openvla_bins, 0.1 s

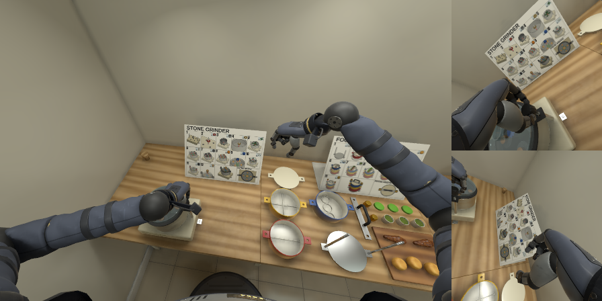R 200 -2 606, 0 66 75, -71 -53 47, 27, tips 14 18 124, 15 75 126, 6 44 74, -10 40 66, -22 39 60. L -153 195 646, 0 66 75, -15 74 -65, 11, tips 15 -29 125, 15 -67 125, 7 -44 66, -10 -42 58, -21 -41 53. Base. Head 0 49. Camera 830, 0 -66 -75

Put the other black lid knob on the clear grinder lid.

128 128 128 128 128 128 72 128 128 128 128 128 128 128 128 128 128 128 128 128 128 128 128 129 129 128 128 128 0 128 128 128 128 128 128 128 128 128 128 128 128 128 128 128 128 128 128 128 128
